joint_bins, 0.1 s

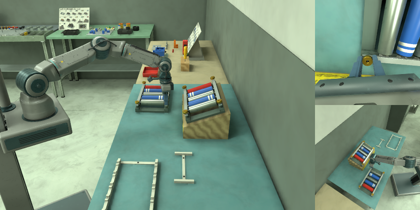R joints -16 74 -53 61 55 68 172, 723 -85 915, 0 0 -100, 42 91 0, 24. Torso joints 613. Base. Camera -35 -1312 1637, 44 77 -46, 86 -51 -3

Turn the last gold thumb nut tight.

128 128 128 128 128 128 128 91 128 128 128 128
